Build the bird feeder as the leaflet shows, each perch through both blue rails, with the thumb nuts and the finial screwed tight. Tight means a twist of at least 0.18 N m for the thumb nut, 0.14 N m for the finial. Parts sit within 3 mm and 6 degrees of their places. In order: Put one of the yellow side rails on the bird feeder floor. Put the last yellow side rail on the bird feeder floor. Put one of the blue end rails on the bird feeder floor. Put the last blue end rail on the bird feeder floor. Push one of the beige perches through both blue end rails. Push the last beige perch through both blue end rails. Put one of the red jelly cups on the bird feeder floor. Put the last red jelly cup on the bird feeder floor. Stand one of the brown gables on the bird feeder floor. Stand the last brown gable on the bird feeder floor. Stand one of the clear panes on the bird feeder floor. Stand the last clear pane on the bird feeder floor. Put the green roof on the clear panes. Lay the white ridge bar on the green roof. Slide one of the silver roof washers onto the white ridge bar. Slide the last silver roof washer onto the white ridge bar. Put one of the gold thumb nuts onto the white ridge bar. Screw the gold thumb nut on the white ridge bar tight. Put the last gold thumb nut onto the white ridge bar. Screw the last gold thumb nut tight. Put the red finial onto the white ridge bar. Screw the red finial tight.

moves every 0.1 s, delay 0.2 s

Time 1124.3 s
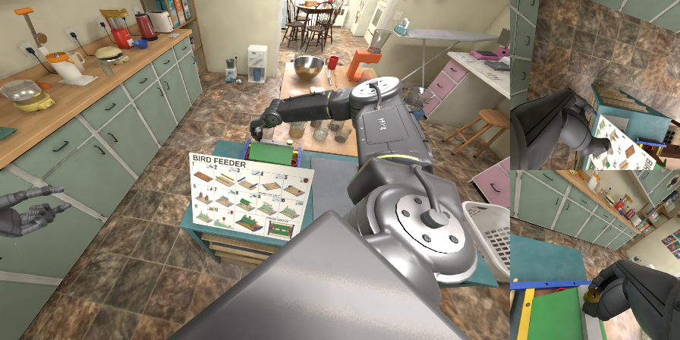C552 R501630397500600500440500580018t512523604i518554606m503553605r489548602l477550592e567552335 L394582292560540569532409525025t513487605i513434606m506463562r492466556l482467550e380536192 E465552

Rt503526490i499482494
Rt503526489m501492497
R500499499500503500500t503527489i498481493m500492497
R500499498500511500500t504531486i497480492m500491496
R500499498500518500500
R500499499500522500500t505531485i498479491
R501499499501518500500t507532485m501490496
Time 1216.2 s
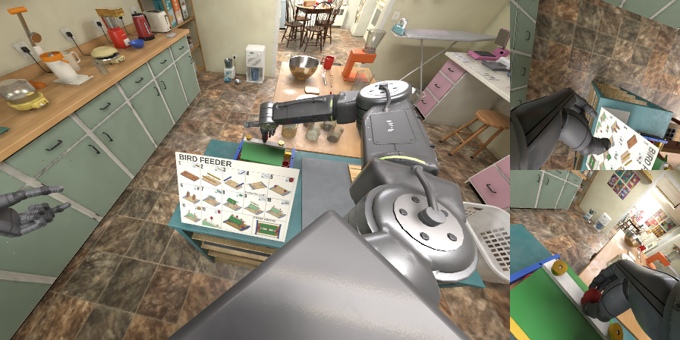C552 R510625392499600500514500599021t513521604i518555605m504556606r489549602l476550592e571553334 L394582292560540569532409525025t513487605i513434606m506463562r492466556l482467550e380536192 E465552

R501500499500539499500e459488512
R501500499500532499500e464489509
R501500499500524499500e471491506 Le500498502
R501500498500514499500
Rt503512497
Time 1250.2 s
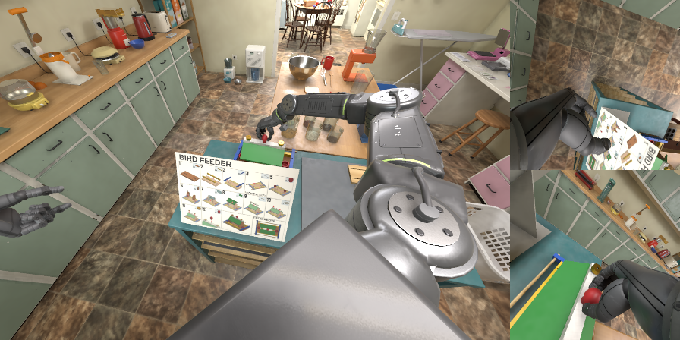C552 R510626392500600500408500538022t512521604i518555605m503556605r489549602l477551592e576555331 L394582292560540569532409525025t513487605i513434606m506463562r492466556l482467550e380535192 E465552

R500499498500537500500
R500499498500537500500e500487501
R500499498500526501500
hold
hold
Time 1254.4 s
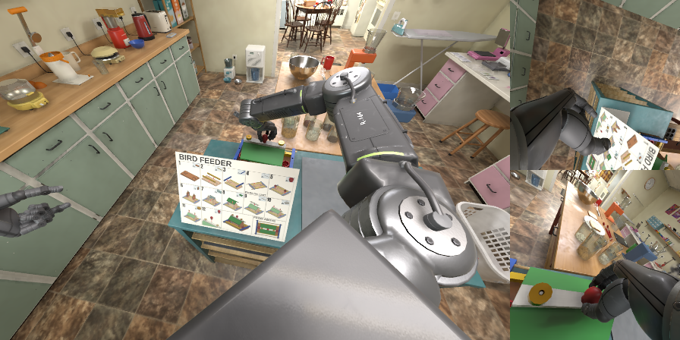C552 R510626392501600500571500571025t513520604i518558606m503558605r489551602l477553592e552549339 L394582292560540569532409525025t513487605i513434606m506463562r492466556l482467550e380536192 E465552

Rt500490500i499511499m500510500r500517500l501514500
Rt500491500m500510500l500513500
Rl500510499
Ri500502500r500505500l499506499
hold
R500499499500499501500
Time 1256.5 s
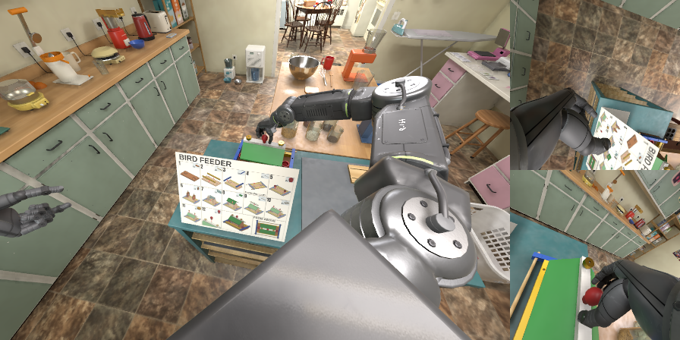C552 R510626392502600500423502564048t513509604i518570606m503570606r489570602l477572591e577551331 L394582292560540569532409525025t513487605i513434606m506463562r492466556l482467550e380536192 E465552

R499498498500453502500
R499499498500462502500
R500500498500476501500
hold
hold
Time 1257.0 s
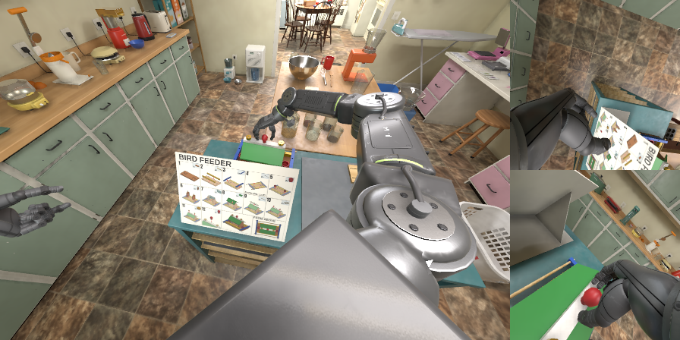C552 R510626392500600500400500500048t513509604i518570606m503570606r489570602l477572591e570559334 L394582292560540569532409525025t513487605i513434606m506463562r492466556l482467550e380536192 E465552

R501499499
hold
hold
hold
hold
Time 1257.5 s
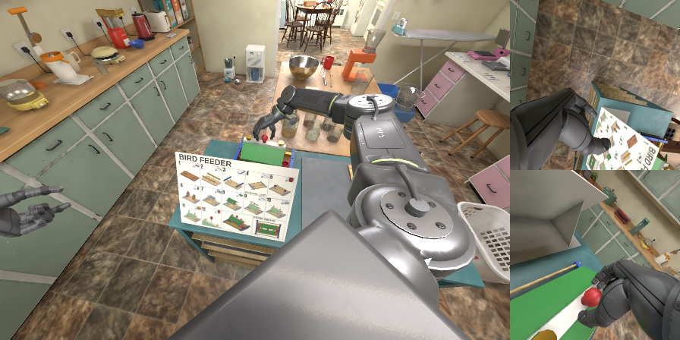C552 R510626392499600500401499490048t513509604i518570606m503570606r489570602l477572591e567560335 L394582292560540569532409525025t513487605i513434606m506463562r492466556l482467550e380536192 E465552

Rt500504500i500498500m500497500r500497500l500496500
R501498499t500506500i500495500m500495500r500495500l500494500
Rm500495500r500495500l500494500
Rt499505500i500495500m500494500r500495500l500494500
Rt499504500i500494500m500494500r500495500l500494500
Rm500494500r500495500l500494500
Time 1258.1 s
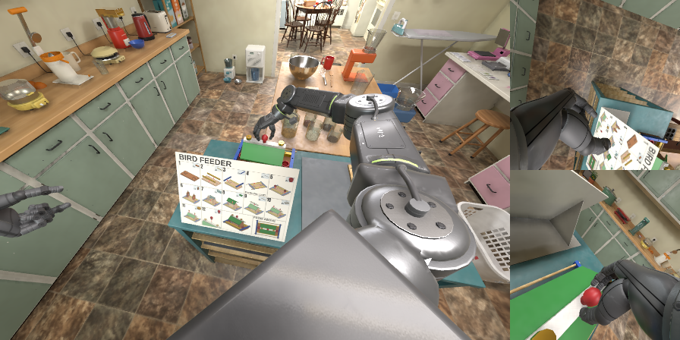C552 R510626392500600500401500490038t513514604i518565606m503565606r489566602l477566591e567560335 L394582292560540569532409525025t513487605i513434606m506463562r492466556l482467550e380536192 E465552

Rt500504500i500494500m500494500r500495500l500494500
Rt500504500i500494500m500494500r500495500l500495500
Rt500504500i500494500m500494500r500494500l500495500
Rt500504500i500494500m500494500r500494500l500495500
Rt500502499i500497499m500499499r500493500l500495500
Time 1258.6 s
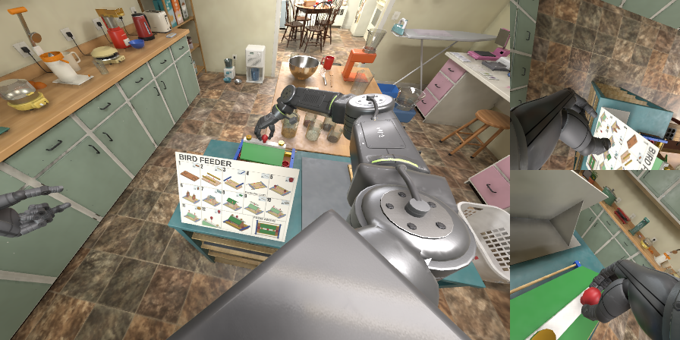C552 R510626392500600500401500490025t512519605i518557606m503556606r489558602l476557591e567560335 L394582292560540569532409525025t513487605i513434606m506463562r492466556l482467550e380536192 E465552

Rt501508498i500495498m500498498
Rt501513497i500494498m500497498
Rt501514497i500493498
Ri499492498m500496499r500499500
R500499498t501513497i499491498m501495499r500499500
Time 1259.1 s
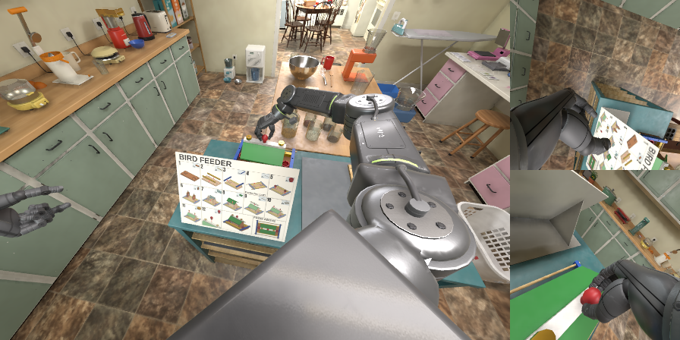C552 R510626392500600500401500490022t513521604i518556605m503555605r489550602l476551591e567560335 L394582292560540569532409525025t513487605i513434606m506463562r492466556l482467550e380536192 E465552

Rt501511497i499492498
R500499498500502500500t501509498i500493499m500496499r500499500
R500499498500514500500
R501499498500527500500
R500499498500536500500t501510498
R500499499500537500500t502512497
R500499499500526501500t502513497i499492497m501495498
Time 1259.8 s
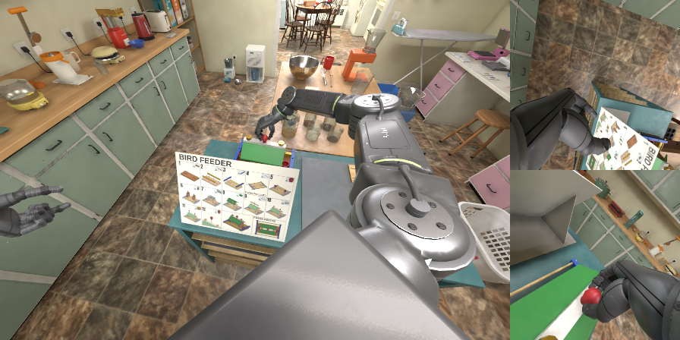C552 R510626392500600500400500504022t512521604i518556606m503555606r489549602l476551591e571559333 L394582292560540569532409525025t513487605i513434606m506463562r492466556l482467550e380536192 E465552

R500499499500513501500t503514497
hold
hold
hold
R500500499500514499500
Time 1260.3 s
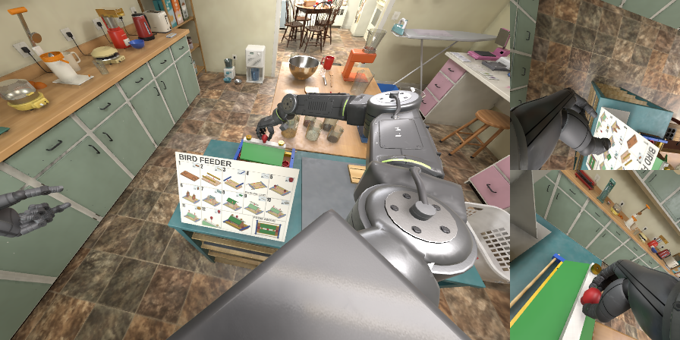C552 R510626392500600500407500538022t512521604i518556605m503555606r489549602l476551591e576557331 L394582292560540569532409525025t513487605i513434606m506463562r492466556l482467550e380536192 E465552

R500500499500528499500e504487499
R501500498500537500500
R501499498500537501500
R500499499501526501500
hold
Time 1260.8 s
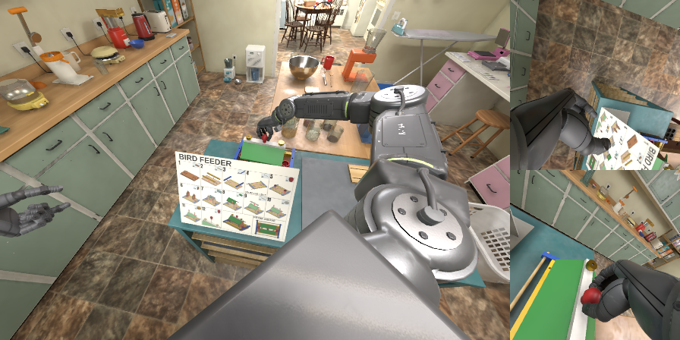C552 R510625392501600500420501561022t512522604i518556605m503555606r489549602l476551591e578553331 L394581292560540569532409525025t513487605i513434606m506463562r492466556l482467550e380536192 E465552

hold
R501499499500501500500
hold
Rt503510498i500494499m500495499
Rt501503500i500498500m500498500
Rt500499500i500501500m500501500r500501500l500501500
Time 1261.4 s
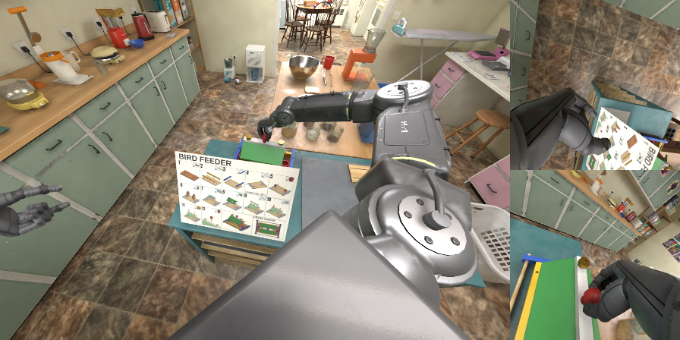C552 R510625392500600500436500577022t511522604i518556605m504556606r489549602l476551591e578551330 L394581292560540569532409525025t513487605i513434606m506463562r492466556l482467550e380535192 E465552

Rt500499500r500502500l500502500
Rt500498500i500502500m500502500r500503500l500503500
Rt500498500i500502500m500503500r500503500l500503500
Rt501495500i500506500m500506500r500507500l500507500
Rt501491500i500510500m500510500r500516500l500514500
Rt501493500i500508500m500508499r500515500
Rt501495500r500510500l501508500
Rr500504500l501505500
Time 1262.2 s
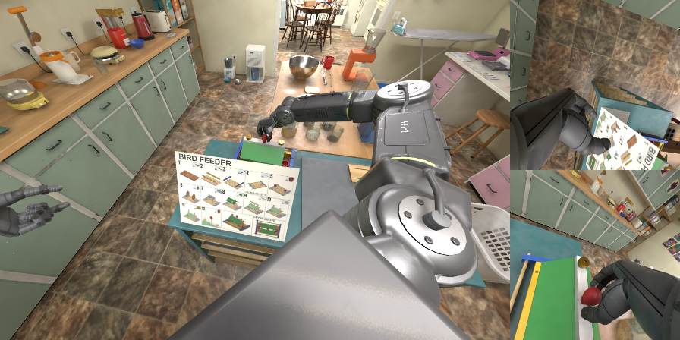C552 R510625392500600500436500577039t511514605i518565606m503565606r489561603l476563592e578551330 L394581292560540569532409525025t513487605i513434606m506463562r492466556l482467550e380535192 E465552

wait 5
Rt500499500i499502500m500502500r500502500l500501500
hold
Rl500501500
hold
Rt500505500i500496500m500495500r500495500l500495500
hold
Ri500495500m500495500r500495500l500495500
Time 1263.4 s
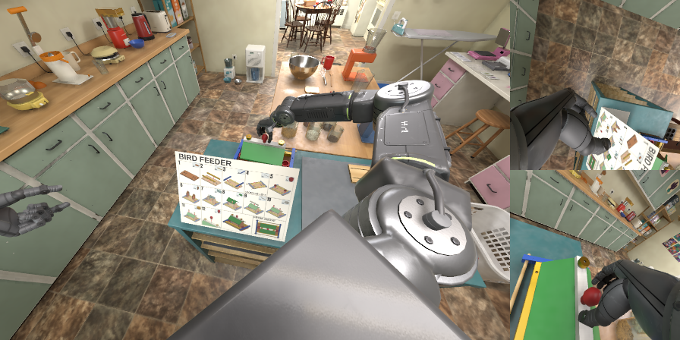C552 R510625392500600500436500577047t512510605i517569606m503570605r489570603l477571592e578551330 L394581292560540569532409525025t513487605i513434606m506463562r492466556l482467550e380535192 E465552

Rt500504500i500495500m500495500r500494500l500495500
Rt500504500i500494500m500495500r500494500l500495500
Rt500504500i500494500m500495500r500494500l500495500
Rt500505500i500494500m500495500r500494500l500495500
Rt500505500i500494500m500495500r500494500l500495500
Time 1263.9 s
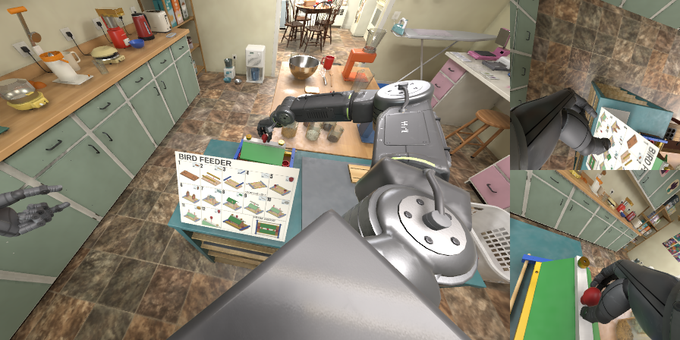C552 R510625392500600500436500577032t512517605i517561606m503561605r489560603l477563592e578551330 L394581292560540569532409525025t513487605i513434606m506463562r492466556l482467550e380535192 E465552

Rt500505500i500494500m500495500r500494500l500495500
Ri500499499m500495500r500494499l500495500
R500499498t500503499i500496499m500499500l500494500
Rt501509498i500494498m500499499
Rt501513496i500491498m500498498
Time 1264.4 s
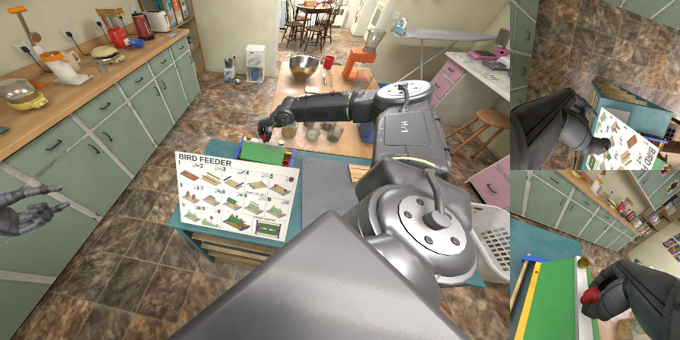C552 R510625392500600500436500577024t512520605i517557606m503556606r489551602l477555592e578551330 L394581292560540569532409525025t513487605i513434606m506463562r492466556l482467550e380535192 E465552

Rt501511498i500493499m500498499
Ri500492498
Rm500497499
R500499499500508500500t501510497
R500499499500521500500
R500498499500532500500t502511497
R500498499500538500500
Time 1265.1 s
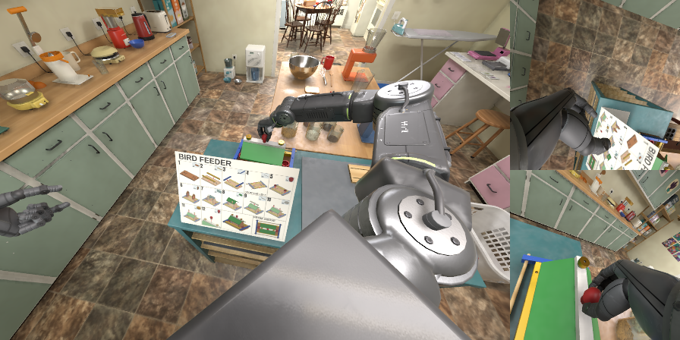C552 R510625392500600500438500579022t512522605i518556606m503556605r489550602l477551592e578551330 L394581292560540569532409525025t513487605i513434606m506463562r492466556l482467550e380535192 E465552

R500498499501532500500t505512497i499492498e487500507
R500499499501520500500m501496499
R501499499
Rt506513497i499492498
hold
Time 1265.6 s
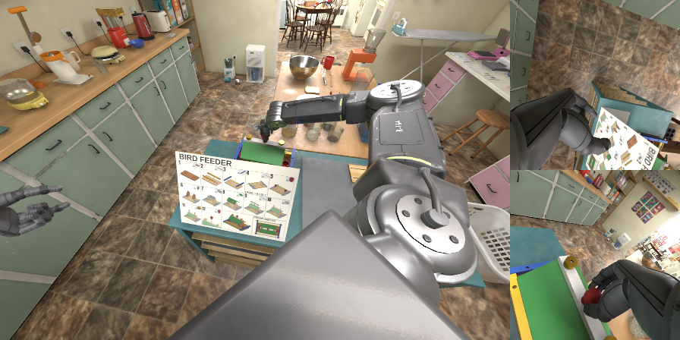C552 R510625392500600500479500598022t510522604i519556606m503557605r489550602l477551592e575552332 L394581292560540569532409525025t513487605i513434606m506463562r492466556l482467550e380535192 E465552

hold
R500499499500514500500i498491498
R500499500500528500500
R500499499500537500500
R501500499500537500500
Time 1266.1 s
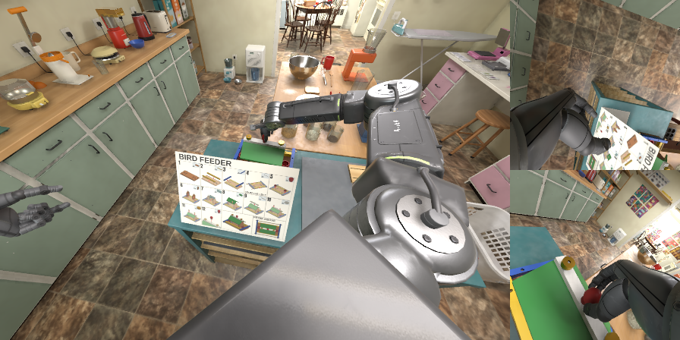C552 R510625392500600500489500599022t511522604i518556606m504557605r489550602l477551592e574552332 L394581292560540569532409525025t513487605i513434606m506463562r492466556l482467550e380536192 E465552

R502500498500526500500t503511497i499494498m500495498
R503500498500514500500t501508498i500496499
Rt499508498i500496499m500493498
Rt498508498i500496499m500493498r501499500
R502500498t498509498
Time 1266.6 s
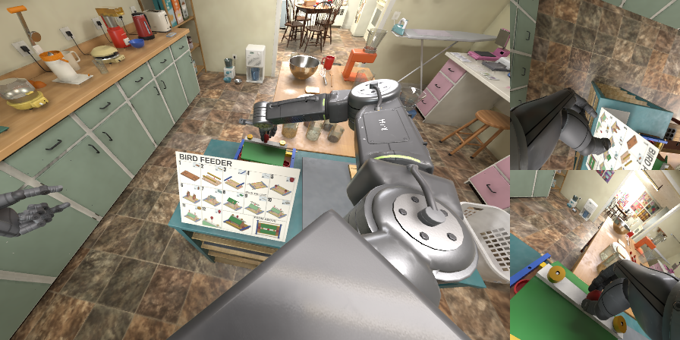C552 R510625392500600500529500596017t516525604i518552605m504557605r489550602l477551592e567553335 L394581292560540569532409525025t513487605i513434606m506463562r492466556l482467550e381535191 E465552

hold
Rt498505499i500498499m500496499r500499500
Rt500501500i500499500m500499500r499500500
Rt500499500i500501500m500501500r500501500l500501500
Rt500498500i500502500m500502500r500502500l500502500
Rt500498500i500503500m500502500r500503500l500503500
Rt500497500i500503500m500503500r500503500l500504500
Rt498491500i500511500m500507500r500509500l500509500
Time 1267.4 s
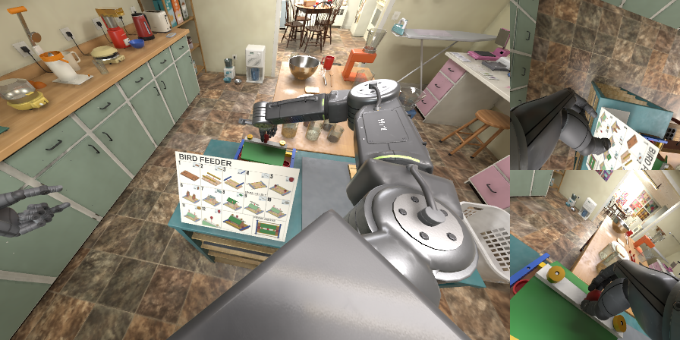C552 R510625392500600500530500595021t517523604i518554605m504559605r490551602l477553592e566553336 L394581292560540569532409525025t513487605i513434606m506463562r492466556l482467550e380536192 E465552

Rt497488500i499514500m500509500r500513500l500513500
Rt497490500m500506500r500512500l500513500
Rt498495500i500505500r500508500
Rr500504500
Rt499500500i500499500
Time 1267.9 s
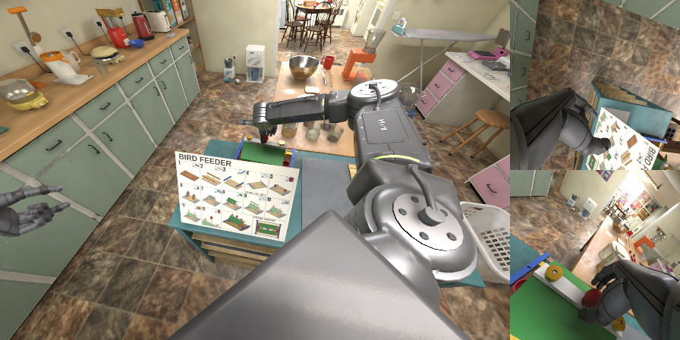C552 R510625392500600500529500596044t514511604i517568605m504568605r489565602l477568592e566553336 L394581292560540569532409525025t513487605i513434606m506463562r492466556l482467550e380535192 E465552

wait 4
Rt500498500i500502500m500502500r500502500l500502500
hold
Rl500502500
hold
R501499499500495500500e500498500
R501499499500486500500
R501499498500473500500
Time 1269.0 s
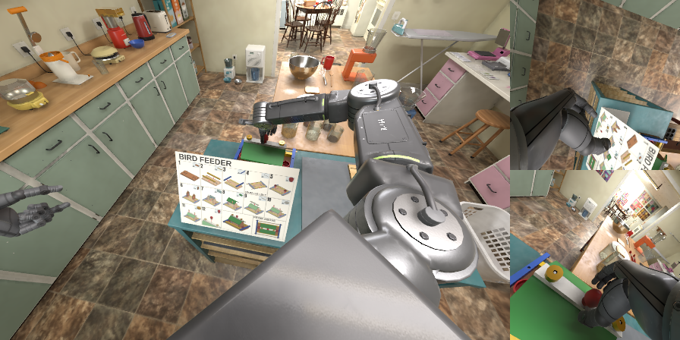C552 R510625392500600500529500596048t513509604i518569605m504570605r489570602l477572592e566553336 L394581292560540569532409525025t513487605i513434606m506463562r492466556l482467550e380536192 E465552

R501500497500460500500
R501500497500449500500
R502499497500444501500e523495490
R502498498501447501500
R501497499501456502500
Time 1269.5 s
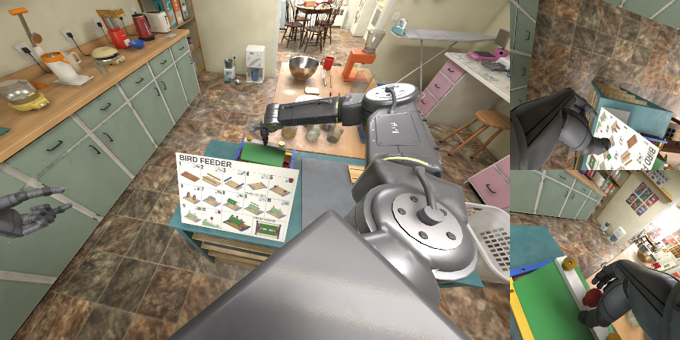C552 R510627392501600499477501597048t513509604i518569605m504570605r489570602l477572592e574554332 L394582292560540569532409525025t513487605i513434606m506463562r492466556l482467550e380536192 E465552

R501497500501469501500
hold
hold
R500499499500498501500
hold
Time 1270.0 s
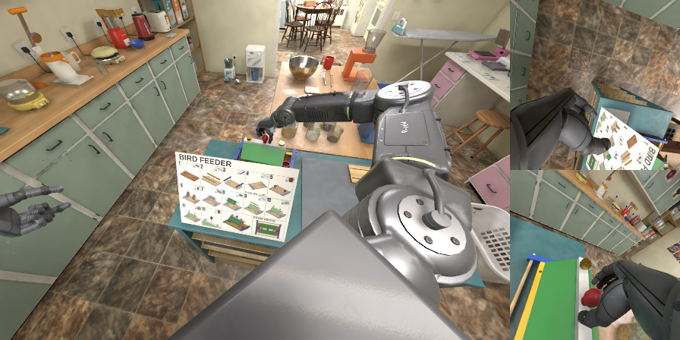C552 R510626392501600500431500573048t513509604i518569605m504570605r489570602l477572592e578551330 L394582292560540569532409525025t513487605i513434606m506463562r492466556l482467550e380536192 E465552

hold
hold
Rt500502500i500498500m500498500r500498500l500498500
R501499498t500506500i500497500
Rt500502500i500498500r500499500l500499500
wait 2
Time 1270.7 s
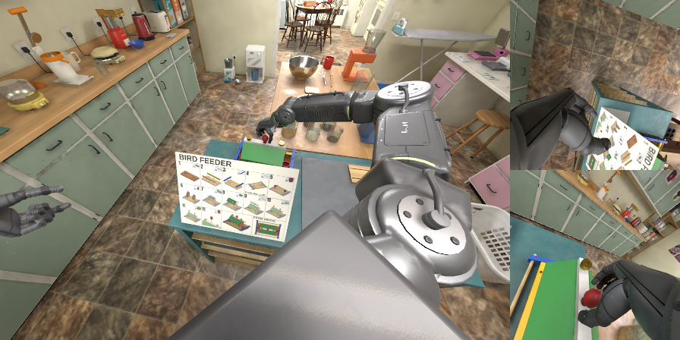C552 R510626392500600500430500572045t513511604i517568605m504568605r489568602l477570592e579551330 L394582292560540569532409525025t513487605i513434606m506463562r492466556l482467550e380536192 E465552

Rt500504500i500495500m500495500r500495500l500496500
hold
Ri500495500m500495500r500495500l500496500
Rt500504500i500495500m500495500r500495500l500496500
Rt500504500i500495500m500495500r500495500l500495500
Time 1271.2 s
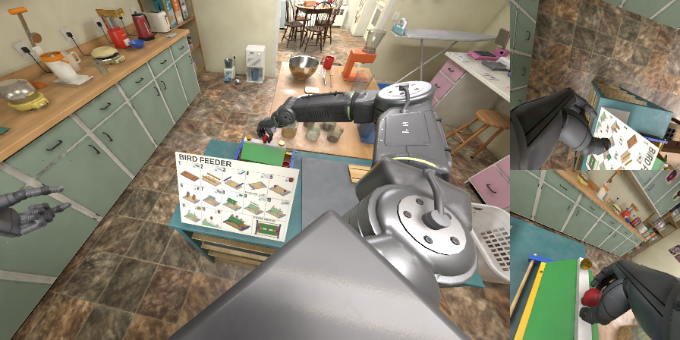C552 R510625391500600500431500572036t513515604i517563605m504564605r489564602l477567592e579551330 L394582292560540569532409525025t513487605i513434606m506463562r492466556l482467550e380536192 E465552

Ri500495500m500495500r500495500
Rt499504500i500495500m500494500r500495500l500495500
Rt499504500i500495500m500495500r500495500l500495500
Rt500504500i500499500m500499500r500495500l500495500
Rt500505499i500497499m500498499r500494500l500493500
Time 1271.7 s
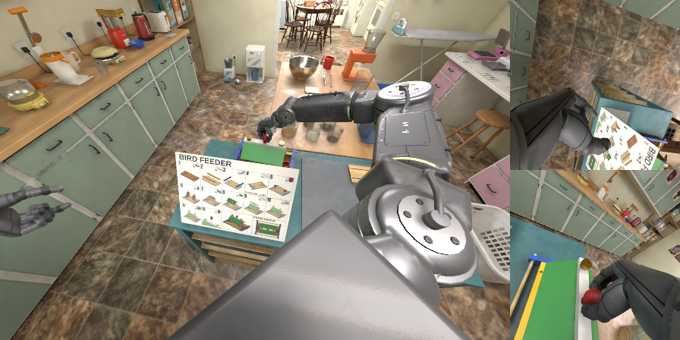C552 R510625391500600500430500572025t513520605i517557606m504557606r489557602l477560592e579551330 L394582292560540569532409525025t513487605i513434606m506463562r492466556l482467550e380536192 E465552

Rt502518494i500490497m500494497
Rt503530488i499483494m500490496
Rt504533485i499481493m500488495
Rt502526490i499484494m500489496r500499500l500499500
Rt502522492i500485495m501490497l500498500
hold
